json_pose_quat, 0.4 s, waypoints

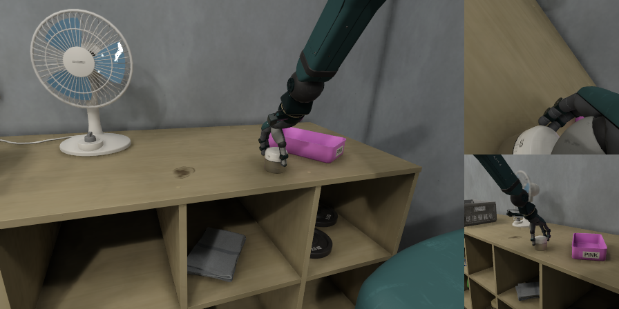R 693 -53 719, 1 -14 -99, 100 10 0, 78, tips 16 1 125, 21 94 125, 4 95 125. Camera 14 336 993, 88 -34 -34, -35 -94 4
{"arm": {"position": [0.693, -0.053, 0.719], "rotation": [0.053, 0.671, 0.738, -0.049], "gripper": 0.078, "thumb": [0.016, 0.001, 0.125], "index": [0.021, 0.094, 0.125], "middle": [0.004, 0.095, 0.125]}}

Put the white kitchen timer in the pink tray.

{"arm": {"position": [0.693, -0.052, 0.704], "gripper": 0.079, "thumb": [0.016, -0.001, 0.125], "index": [0.021, 0.093, 0.125], "middle": [0.004, 0.094, 0.125]}}
